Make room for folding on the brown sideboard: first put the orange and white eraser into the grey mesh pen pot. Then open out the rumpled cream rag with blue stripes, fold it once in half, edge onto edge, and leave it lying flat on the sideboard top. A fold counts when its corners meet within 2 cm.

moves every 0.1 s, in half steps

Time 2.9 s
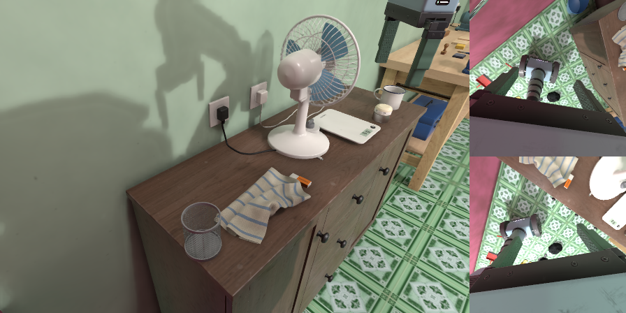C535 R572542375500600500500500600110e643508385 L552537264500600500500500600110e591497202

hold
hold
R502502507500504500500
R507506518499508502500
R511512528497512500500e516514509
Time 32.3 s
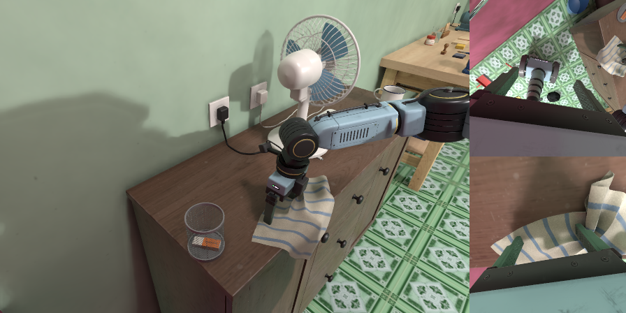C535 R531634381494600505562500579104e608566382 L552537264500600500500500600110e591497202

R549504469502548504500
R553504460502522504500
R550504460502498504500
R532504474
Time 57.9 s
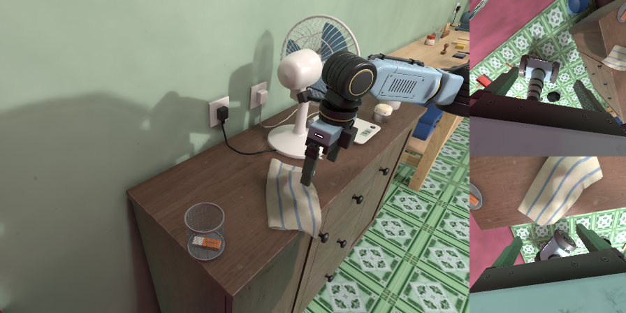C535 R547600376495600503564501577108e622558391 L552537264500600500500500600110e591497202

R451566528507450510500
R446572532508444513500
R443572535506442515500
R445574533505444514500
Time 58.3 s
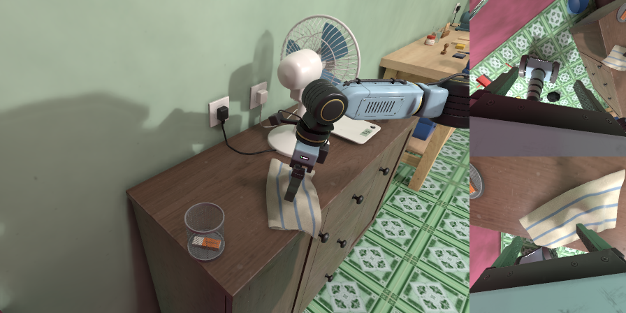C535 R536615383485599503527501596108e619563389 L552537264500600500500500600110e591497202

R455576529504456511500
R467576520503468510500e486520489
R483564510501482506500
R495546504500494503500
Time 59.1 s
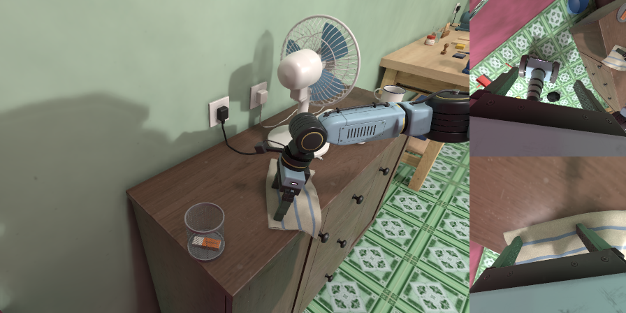C535 R530633386479598501507500600108e615569386 L552537264500600500500500600110e591497202

R500504500
hold
hold
hold
R480504497500518503500
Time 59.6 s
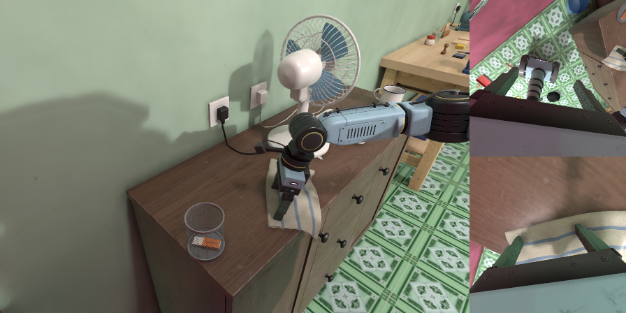C535 R529634387479598502508500600104e615569385 L552537264500600500500500600110e591497202

R461504495500536503500
R451504495500542503500
R451504498502542504500
R452504504501542506500
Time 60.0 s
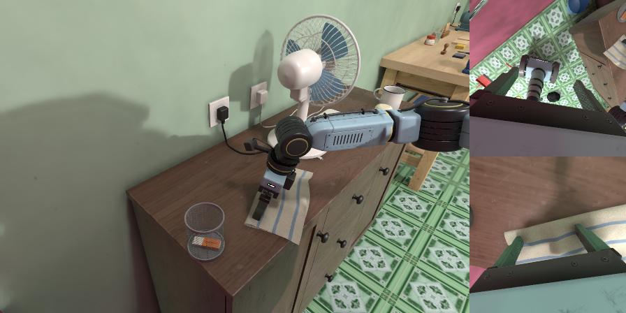C535 R519633386478597509538500593104e607571380 L552537264500600500500500600110e591497202

R450504507501542506500
R450504510502540504500
R454504511502536504500
R474504508503522502500
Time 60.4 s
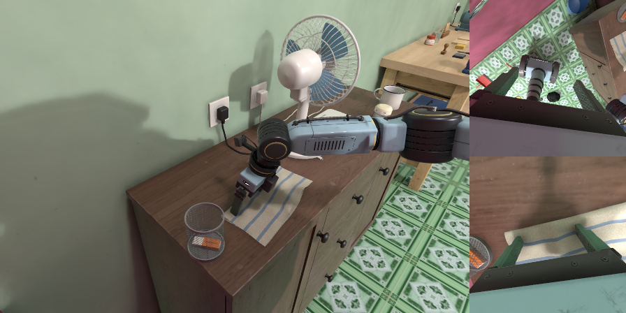C535 R510633388479596516561500579104e596572371 L552537264500600500500500600110e591497202

R490504503502508501500
hold
hold
R499504502500502500506
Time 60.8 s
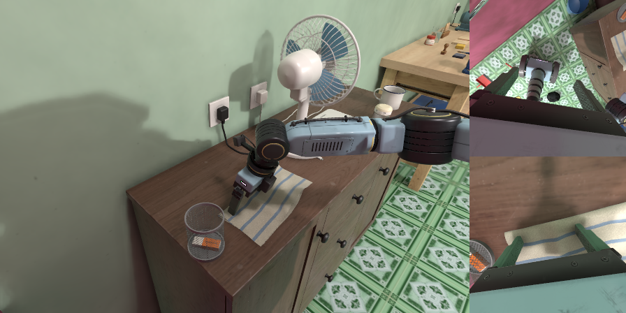C535 R510633388479596517562500578104e595572369 L552537264500600500500500600110e591497202

hold
hold
R500506500500500500500
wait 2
R500500500
R502474501
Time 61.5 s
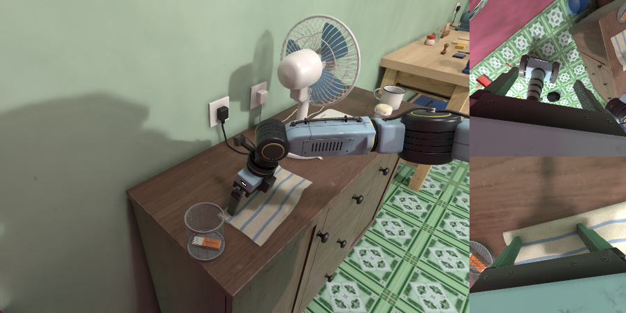C535 R509633388479596517563500578109e595572369 L552537264500600500500500600110e591497202

R506444499
R522424487497502498500
R545424474495502494500e536468542
R561432466492502491500
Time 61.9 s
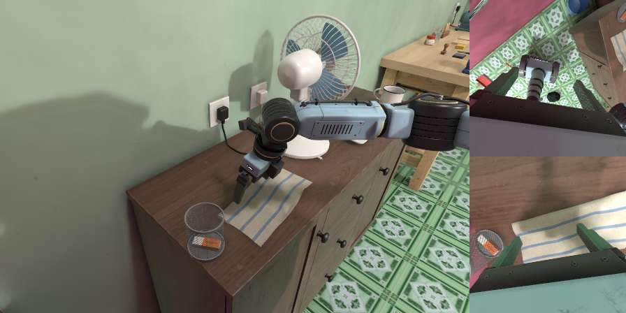C535 R514619386480597516563500577110e600567376 L552537264500600500500500600110e591497202

R573444460491502488500
R579448455490502487500
R579448455490504487500
R579448455490504487500
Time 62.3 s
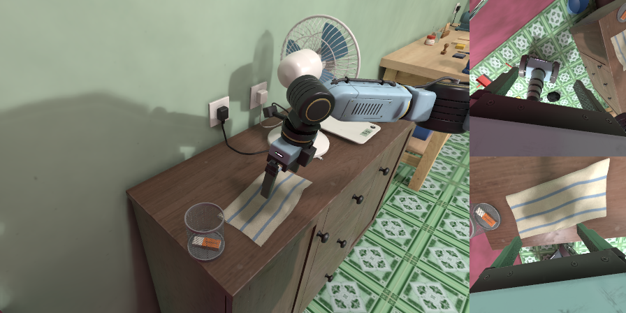C535 R531607376488599510565500576110e610562384 L552537264500600500500500600110e591497202

R578450456488504486500
R570456460488504489500
R557464468492502491500
R534480481
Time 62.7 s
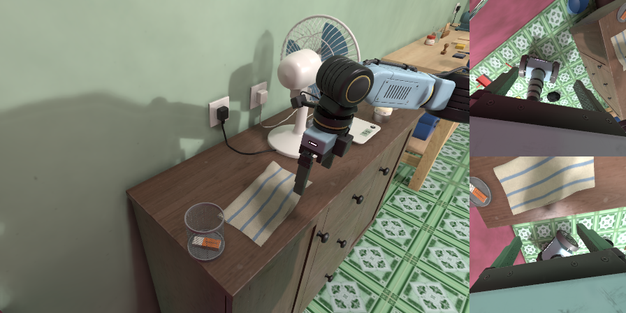C535 R545597368496600503567500575110e617559388 L552537264500600500500500600110e591497202

R510492493
hold
R500500500498500499500
hold
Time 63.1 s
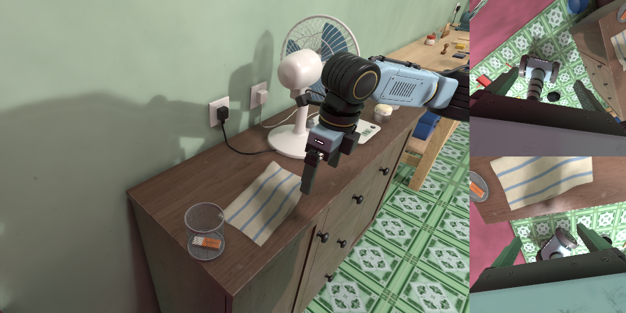C535 R547596367497600502567500575110e617559389 L552537264500600500500500600110e591497202

R498504506500500500484
R491518536505500504500
R485534569508498509467
R483544592509498512500
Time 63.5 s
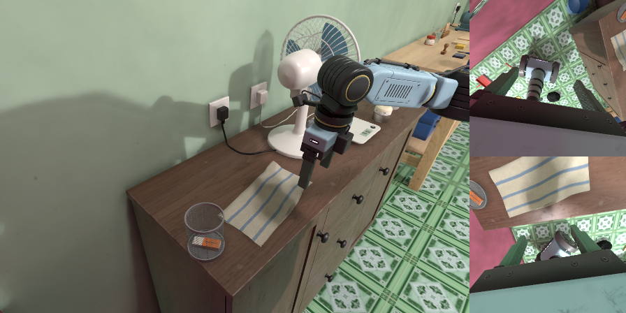C535 R545600375494600505566500575079e619559390 L552537264500600500500500600110e591497202

R481546598510498513473
R478548602512496514500e521498508
R478548602512496514474
R480548603512498514500
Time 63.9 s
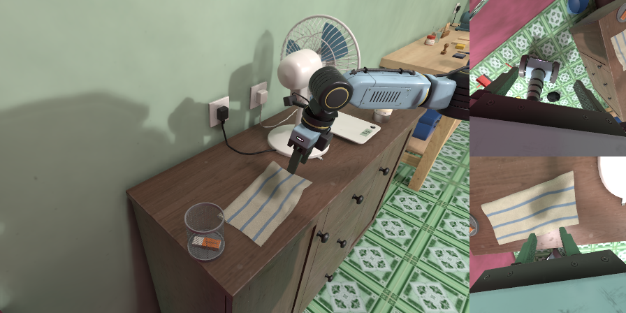C535 R541609394486598512565500576045e624560391 L552537264500600500500500600110e591497202

R478550602512498514477
R478550596512498514500
R479550587510498513495
R481552561507498508500
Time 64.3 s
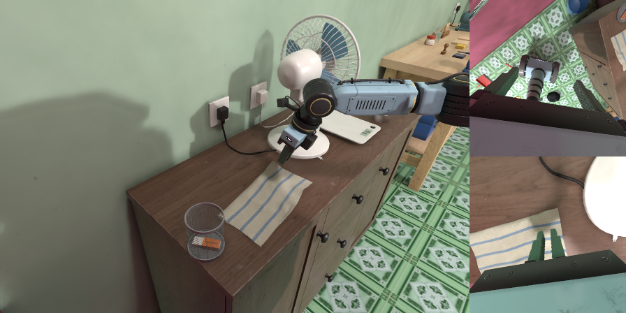C535 R536622418475595520563500577013e623563390 L552537264500600500500500600110e591497202

R483550532504498505500
R484540515
R487526510
R487516508
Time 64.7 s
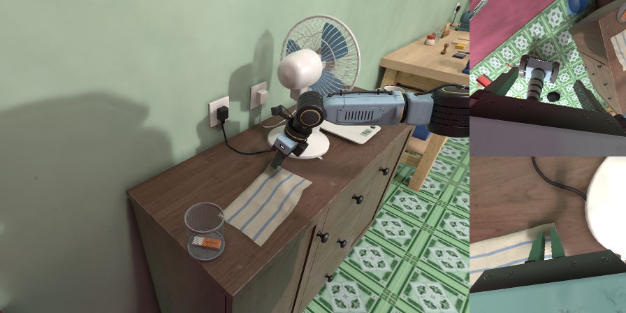C535 R533630423473594521562501578013e618568387 L552537264500600500500500600110e591497202

R488512509
R487508508
R487504508
R487502510
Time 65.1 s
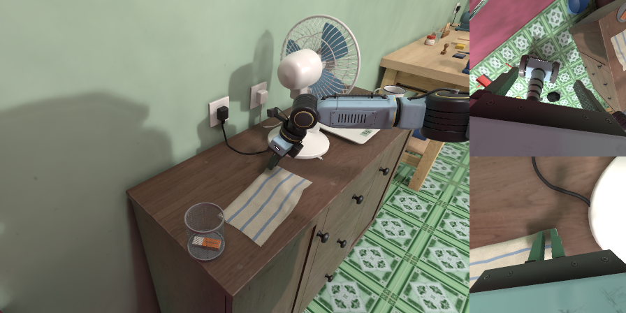C535 R531632425473594521562501578013e613569385 L552537264500600500500500600110e591497202

R488504509
R494502505
hold
hold
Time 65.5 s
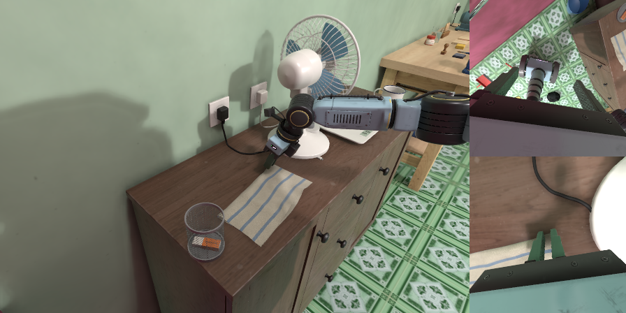C535 R529632426473594521562501578013e611569383 L552537264500600500500500600110e591497202

hold
hold
R501506498
R503508500
R501506498
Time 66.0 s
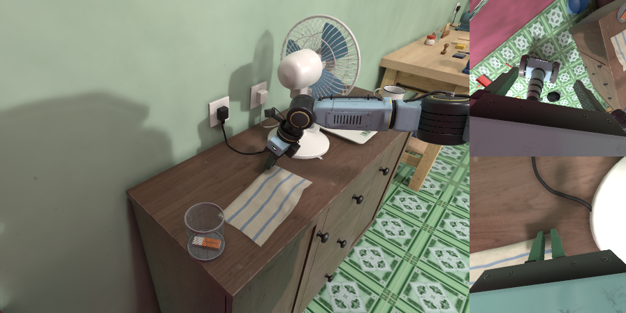C535 R529633426473594521563501578013e611570383 L552537264500600500500500600110e591497202

hold
hold
R501474498
R505442494500500497513
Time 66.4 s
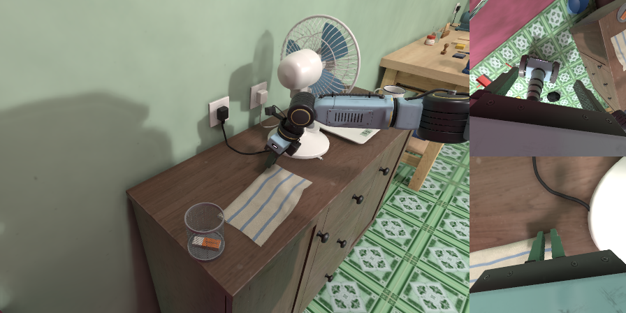C535 R529629426473594521562500578013e612569384 L552537264500600500500500600110e591497202

R515426474496502495500
R527430448493502492525e539466527
R539440429492502491500e548466529
R546454419490502490521
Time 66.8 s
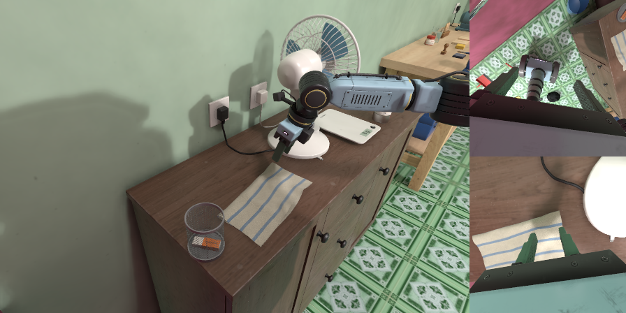C535 R536615414478596517564500577051e620562389 L552537264500600500500500600110e591497202

R548460413490502487500
R546460412488502486521
R546458412490502487500
R548458413488502489522
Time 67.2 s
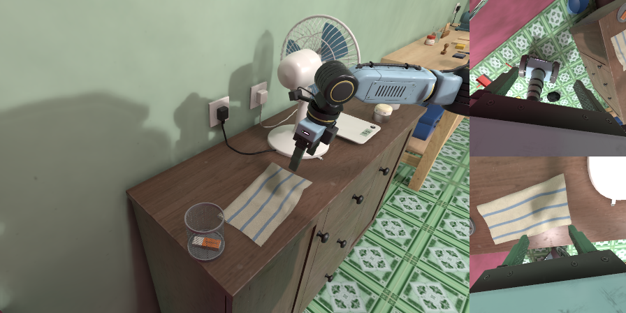C535 R546606395487599511565500576086e627558392 L552537264500600500500500600110e591497202

R548460413487504488500
R547460415488504486517
R542464421490502487500
R535470434492502491500
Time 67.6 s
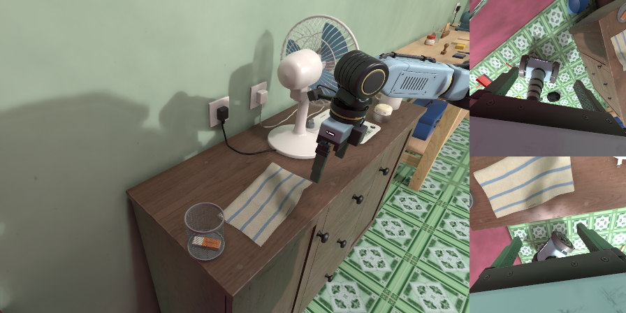C535 R556598378496600504567500575110e629556393 L552537264500600500500500600110e591497202

R521482463
R507494488497500498500
hold
hold
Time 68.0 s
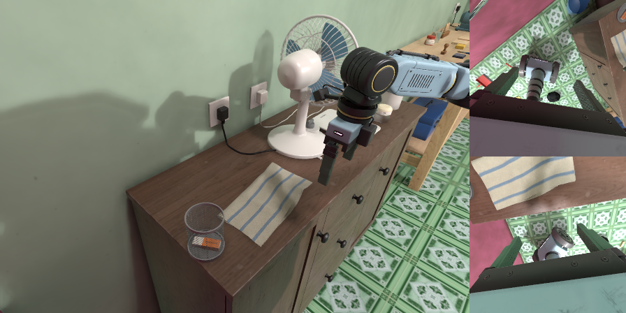C535 R557597375497600502567500574110e629555394 L552537264500600500500500600110e591497202

hold
hold
hold
hold
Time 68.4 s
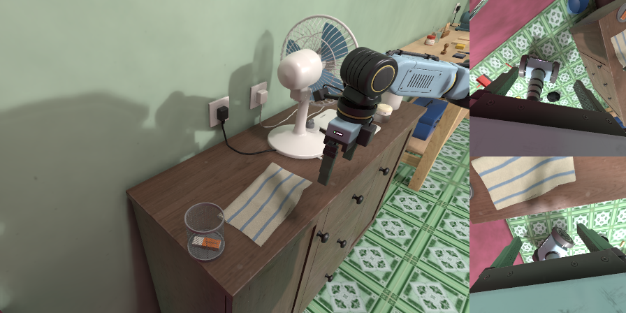C535 R557597375497600502567500574110e629555394 L552537264500600500500500600110e591497202

hold
hold
hold
hold
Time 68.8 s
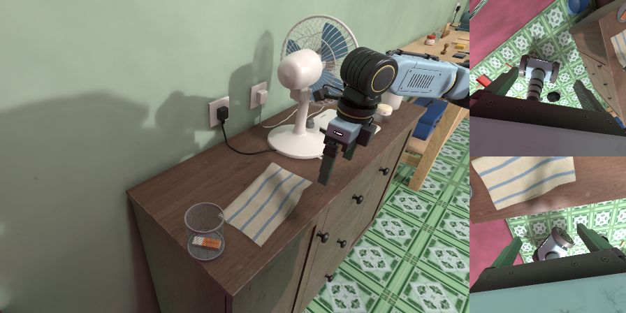C535 R557597375497600502567500574110e629555393 L552537264500600500500500600110e591497202

done
